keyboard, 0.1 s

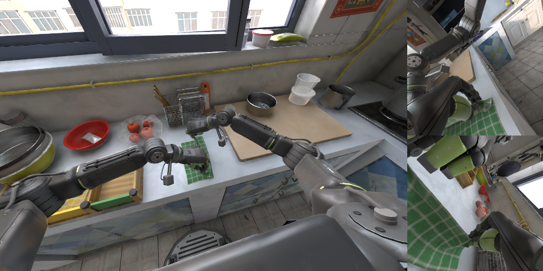R -56 518 469, -23 88 40, -97 -18 -17, 0, tips 14 42 126, 24 47 125, 7 50 126, -10 43 56, -22 42 51. L -8 516 278, 22 97 6, -93 23 -29, 0, tips 15 -42 123, 23 -54 125, 7 -54 125, -10 -43 56, -22 -42 51. Base. Head -15 48. Camera 599, 0 74 67, 100 0 0

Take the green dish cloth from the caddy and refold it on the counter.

R> a4 f4 s1 L> a5 f4 s1
